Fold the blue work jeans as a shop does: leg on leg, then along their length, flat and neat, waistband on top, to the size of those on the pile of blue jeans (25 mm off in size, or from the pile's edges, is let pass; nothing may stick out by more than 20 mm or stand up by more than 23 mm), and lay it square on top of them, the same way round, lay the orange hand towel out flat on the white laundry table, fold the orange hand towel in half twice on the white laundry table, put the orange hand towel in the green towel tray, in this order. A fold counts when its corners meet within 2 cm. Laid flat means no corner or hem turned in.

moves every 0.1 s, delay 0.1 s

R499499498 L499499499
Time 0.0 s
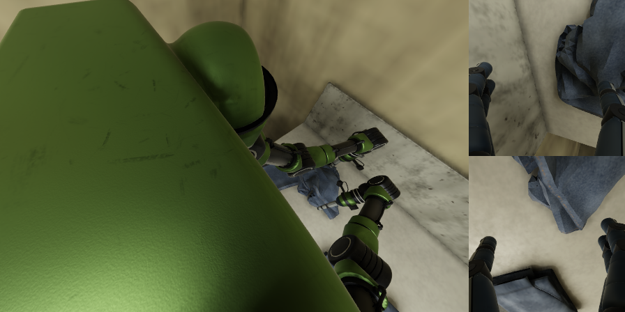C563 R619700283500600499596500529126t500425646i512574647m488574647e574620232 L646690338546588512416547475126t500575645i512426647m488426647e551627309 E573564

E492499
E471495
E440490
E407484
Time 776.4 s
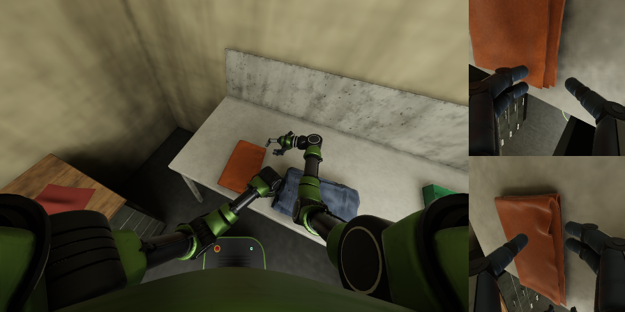C557 R552687384452584525577554466046t500468646i512530647m488531647e563645281 L521700324458587526580549465046t500532646i512469647m488469647e464649263 E500557

R490517503 L491509503
R491516503 L489507504
R492514503 L488504504
R493512502 L489502504
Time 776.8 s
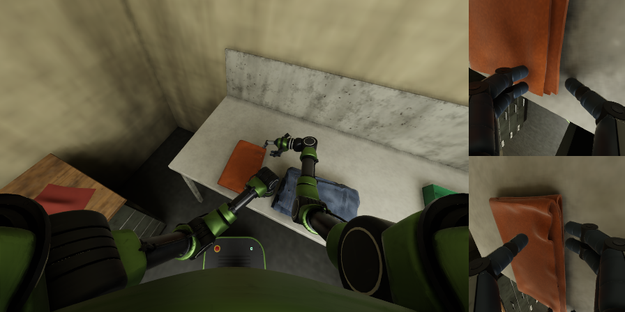C557 R549692385452584525577554466046t500468646i512530647m488531647e563644283 L518704326458587526580549465046t500532646i512469647m488469647e463649263 E500557

R494509502 L491500503
R496506501 L493500502
R497503500
hold
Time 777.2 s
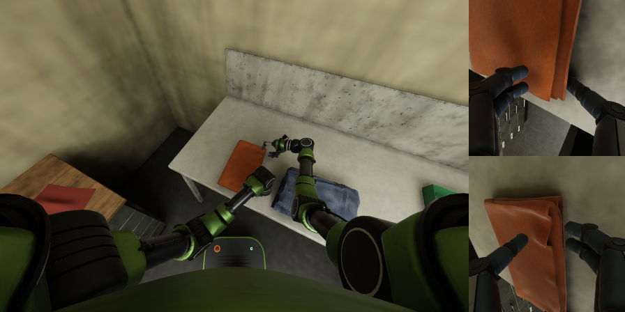C557 R548696386452584525577554466046t500468646i512530647m488531647e563644284 L516704327458587526580549465046t500532646i512469647m488469647e461649263 E500557

hold
hold
Lt500500499
hold
hold
L498499499
hold
Lt500500501
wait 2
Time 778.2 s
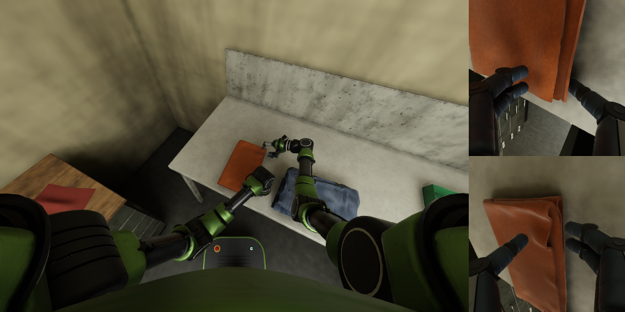C557 R547697386452584526577554466046t500468646i512530647m488531647e563644284 L515704327458587526580549465046t500532645i512469647m488469647e461649263 E500557

L499498500
L499497500
L499495500
L498494501
L497494502501500500500
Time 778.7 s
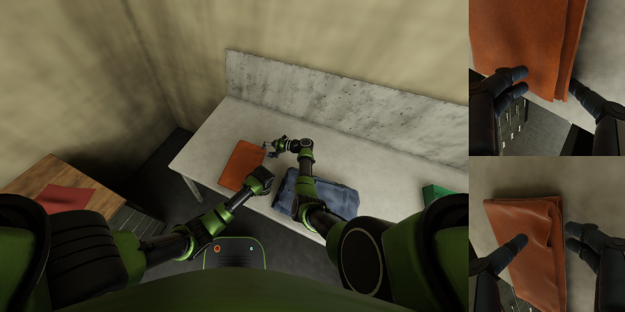C557 R547697386452584525577554466046t500468646i512530647m488531647e563644284 L515704327458587526580549465046t500532646i512469647m488469647e461649263 E500557

L495494503
L493495503
L492496503
L491497503
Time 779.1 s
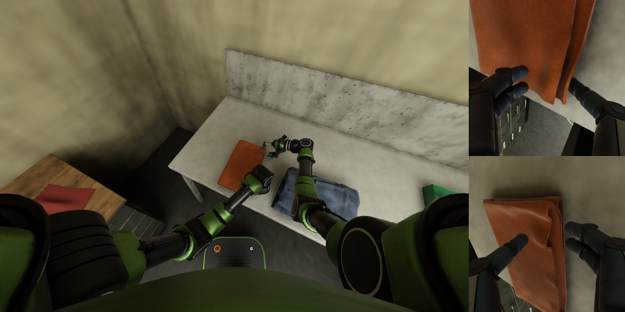C557 R547697386452584526577554466046t500468646i512530647m488531647e562644284 L513702329458587526580550465046t500532646i512469647m488469647e460649263 E500557

L491498503
L491499503
L492499502
L493499501
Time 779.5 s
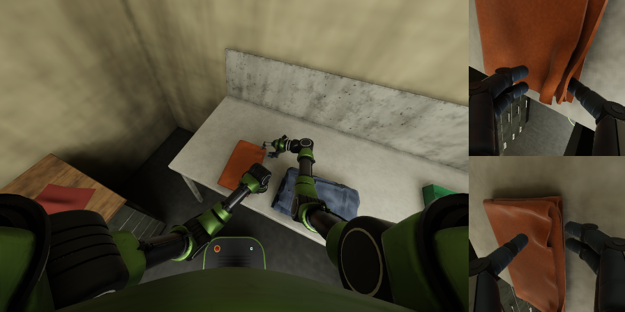C557 R547697386452584526577554466046t500468646i512530647m488531647e563644284 L511701330458587526580549465046t500532646i512469647m488469647e459650263 E500557

L495498501
L496499500
hold
hold
